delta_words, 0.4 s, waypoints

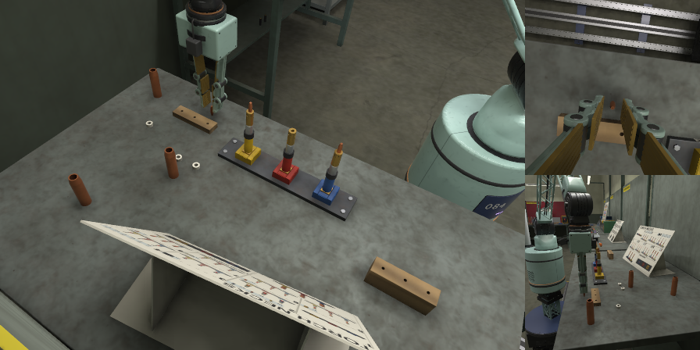R -101 646 808, 0 100 0, 85 0 -53, 29. Base. Camera 699, 5 76 65, 100 -6 0

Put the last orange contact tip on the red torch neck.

R down 16 tipaway 0 B500500500
